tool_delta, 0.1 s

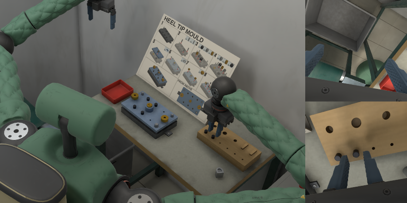R 305 1210 1217, 0 100 1, 68 0 -73, 27. L -163 1093 1756, 0 100 0, 84 0 -54, 110. Camera 1283, 4 66 75, 100 -6 0

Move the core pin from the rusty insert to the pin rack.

R491481477500500500500 L500500500500500500500
